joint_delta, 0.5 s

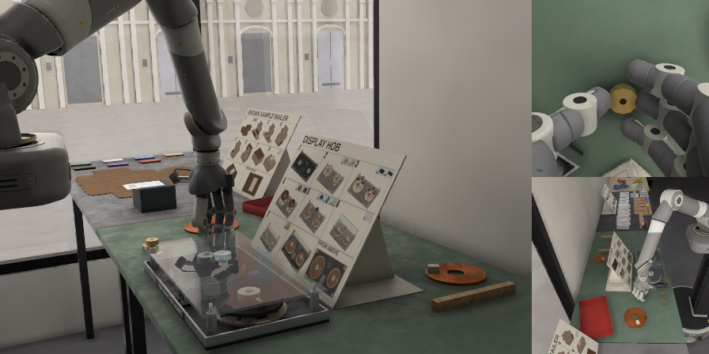R joints -32 55 13 95 -30 38 -1, 486 381 880, -1 -1 -100, 67 75 -1, 22, tips 0 -21 176, 30 14 177, 0 24 179, -30 12 177. Torso joints 896. Base. Camera 143 -1006 1292, 33 93 -19, 94 -34 -4

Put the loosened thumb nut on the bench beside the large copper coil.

R497507496497501492508485t500508498i500500500m500487496r500500500 B500500500
